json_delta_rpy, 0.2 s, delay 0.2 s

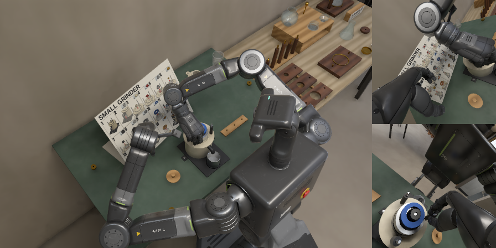R 364 47 965, -1 0 -100, -100 -7 1, 4, tips 16 36 124, 24 54 125, 6 57 125, -10 43 56, -22 42 51. L 409 223 1051, 0 0 -100, -86 50 0, 68, tips 15 -5 124, 24 -88 125, 6 -88 125, -10 -40 66, -21 -39 60. Base. Camera -160 529 2078, 44 -37 -82, -65 -76 -1

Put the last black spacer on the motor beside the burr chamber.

{"right": {"position": {"x": 0.2, "y": 0.0, "z": -0.6}, "grip": 0.00}}
